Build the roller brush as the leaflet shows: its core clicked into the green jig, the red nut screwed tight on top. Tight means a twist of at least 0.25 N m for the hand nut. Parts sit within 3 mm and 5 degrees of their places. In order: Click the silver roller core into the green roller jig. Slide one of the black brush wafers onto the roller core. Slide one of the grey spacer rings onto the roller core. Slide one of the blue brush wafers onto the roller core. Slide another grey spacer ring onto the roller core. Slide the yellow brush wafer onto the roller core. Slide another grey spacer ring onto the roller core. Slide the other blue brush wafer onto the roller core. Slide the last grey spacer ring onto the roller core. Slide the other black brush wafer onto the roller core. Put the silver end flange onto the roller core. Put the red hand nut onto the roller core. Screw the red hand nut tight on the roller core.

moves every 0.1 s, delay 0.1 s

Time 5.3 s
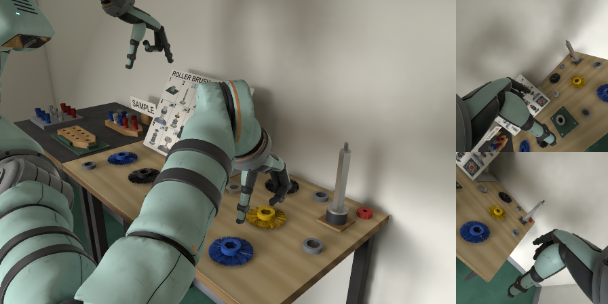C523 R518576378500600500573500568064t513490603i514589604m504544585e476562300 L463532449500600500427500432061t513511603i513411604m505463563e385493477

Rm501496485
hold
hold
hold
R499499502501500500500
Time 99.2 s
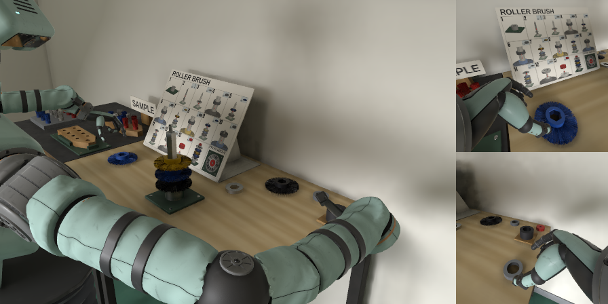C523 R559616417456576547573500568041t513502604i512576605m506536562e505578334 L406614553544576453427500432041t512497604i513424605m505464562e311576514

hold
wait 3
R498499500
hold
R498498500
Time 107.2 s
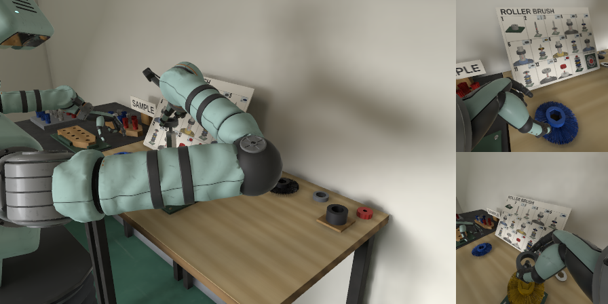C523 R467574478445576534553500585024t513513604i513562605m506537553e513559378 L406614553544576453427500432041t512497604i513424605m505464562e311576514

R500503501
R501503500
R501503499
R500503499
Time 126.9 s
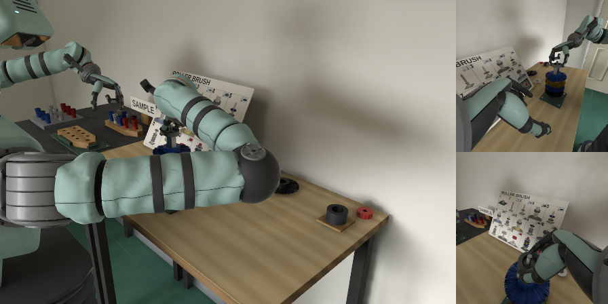C523 R467580479449577539560500580024t512512604i512560605m506538552e513563381 L417576515510577436401500484042t512498604i512424606m505463562e320560520

R500499498t502516497
hold
hold
R500504498
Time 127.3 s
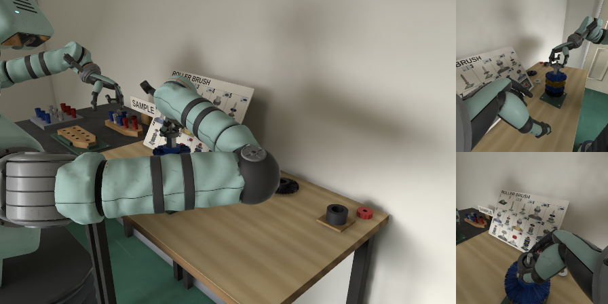C523 R467581479449577539560500580024t513512604i512560605m506538552e513564381 L417576515510577436401500484042t512498604i512424606m505463562e320560520

R500510498
R499514498
R499515499
R500510499
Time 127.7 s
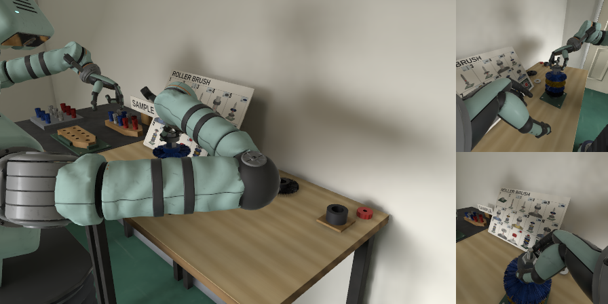C523 R467585479449577539560500580024t514512604i512561605m506538552e513567381 L417576515510577436401500484042t512498604i512424606m505463562e320560520

R500504498
hold
hold
R500500498t500512499i502487497
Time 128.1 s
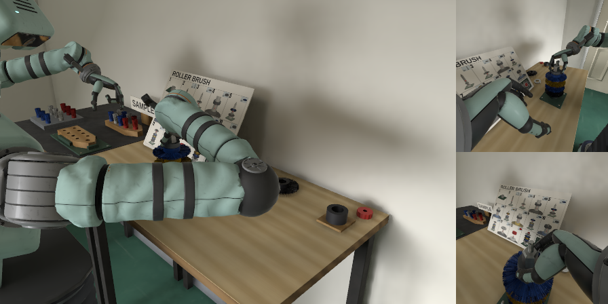C523 R467588479449577539560500580024t514512604i512561605m506538552e513569380 L417576515510577436401500484042t512498604i512424606m505463562e320560520

Rt500504500i501495499
Rt500499500i500501500
Rt500499500
R503497496t500499500i499501500
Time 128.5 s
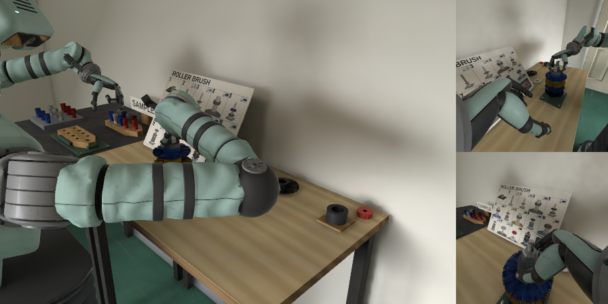C523 R467589479449577539560500580026t513511604i513562605m506538552e513569380 L417576515510577436401500484042t512498604i512424606m505463562e320560520

R508494493t500498500i500502500
R514492488t500495500i500507500m500499501
R521491485t500490500i501513500m500499505
R528494486500502500500t499492500i500511500
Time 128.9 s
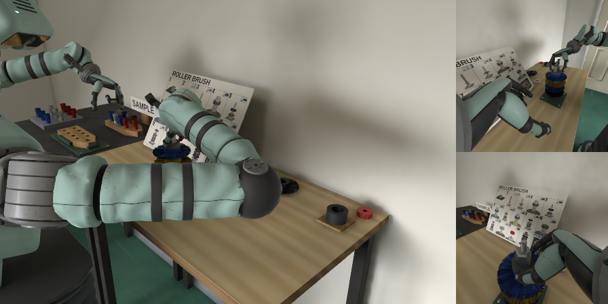C523 R471587477449577539560500580031t513508604i512566606m506538553e513568376 L417576515510576436401500484042t512498604i512424606m505463562e320560520

R533499490500504500500t499497500m500500505
R537505496500506500500m500500505
R540510502500507500500
R541515505500508500500m500500503
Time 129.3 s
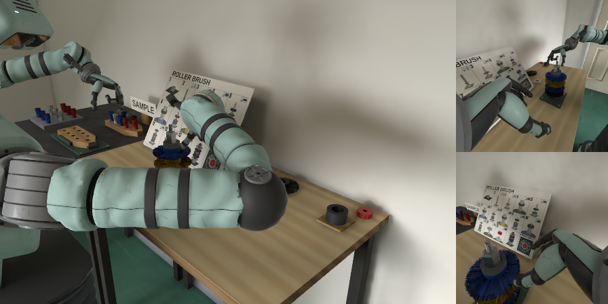C523 R485587473451577541565500576042t513502604i512576606m506537559e514567367 L417576515510577436401500484042t512498604i512424606m505463562e320560520

R542517507500510500500
R542517508500510499500
R542517508501510499500
R542517508501510499500
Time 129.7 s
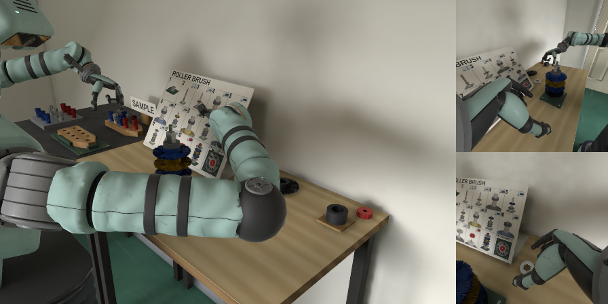C523 R504595477456577547574501567042t513502604i512576606m506537562e513571366 L417576515510577437401500484042t512498604i512424606m505463562e320560520

R542517508500510499500
R542517508500510500500
R541517508501510500500
R542517508501510499500
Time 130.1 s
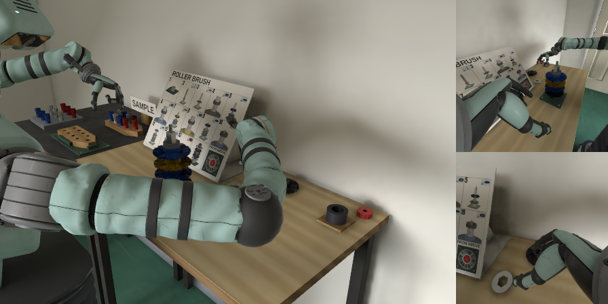C523 R524603481463577553583501556042t513502604i512576606m506537562e513576370 L417576515510577437401500484042t512498604i512424606m505463562e320560520

R542517508500510499500
R537515508500509499500
R530512506500507499500
R521508504500505499500
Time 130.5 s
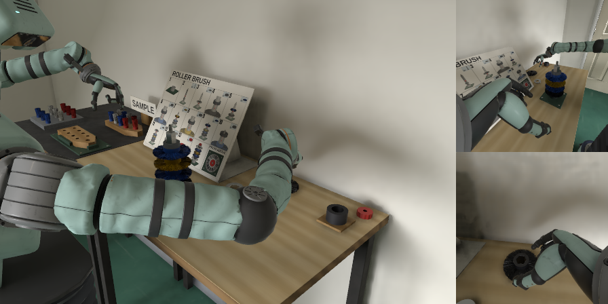C523 R542611485471576558590501544042t513502604i512576606m506537562e512580378 L417576515510577437401500484042t512498604i512424606m505463562e320560520

R512504502500504499500
R506500501
R502499500
hold
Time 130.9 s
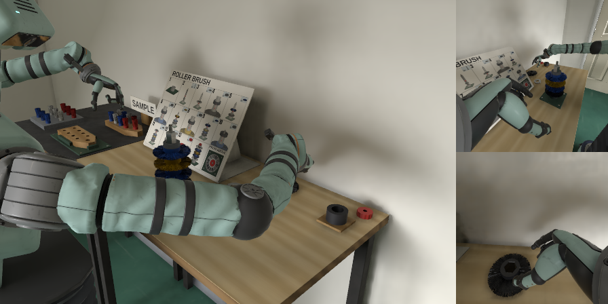C523 R549614487474577559592500539042t513502604i512576606m506537562e511581382 L417576515510577437401500484042t512498604i512424606m505463562e320560520

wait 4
R499498499
hold
R499498499
hold
R499498499
R499499500
R497502502
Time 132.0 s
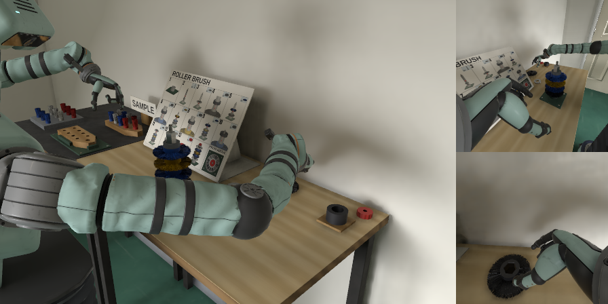C523 R549614487475577559592500539042t513502604i512576606m506537562e511581382 L417576515510577436401500484042t512498604i512424606m505463562e320560520

R495507505
R493513510
R491518514e494508517
R491519514e493508517
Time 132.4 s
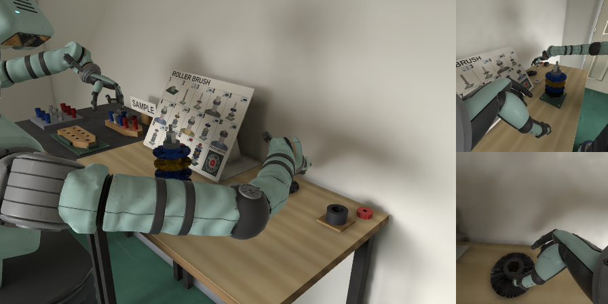C523 R547618490475577559592500539042t513502604i512576606m506537562e509583385 L417576515510577437401500484042t512498604i512424606m505463562e320560520

R492516512
R495511508
R497506504
R498501501
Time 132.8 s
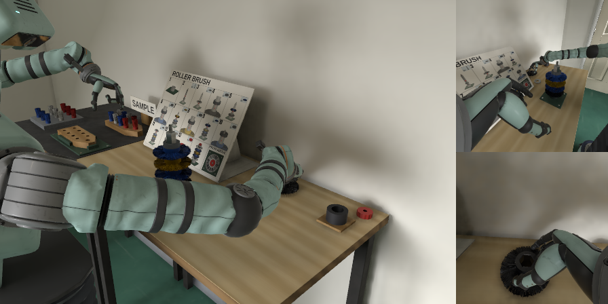C523 R544626496475577559592500539042t513502604i512576606m506537562e507586391 L417576515510577436401500484042t512498604i512424606m505463562e320560520

hold
R499498499
hold
Rt500502500i500499500
R499498497t500504500i500497500
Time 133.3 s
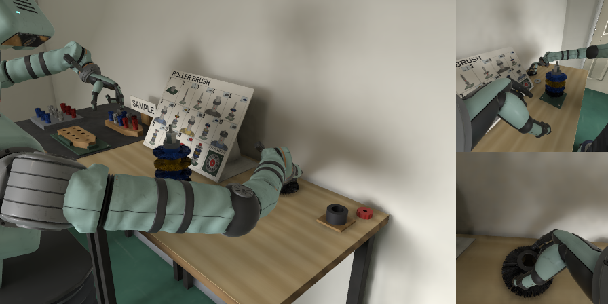C523 R544626496475577559592500539042t513502604i512576606m506537562e506587392 L417576515510577436401500484042t512498604i512424606m505463562e320560520

Rt500504500i500497500
R499499498t500504500i500496500
Rt500504500i500496500
Rt500504500i500496500
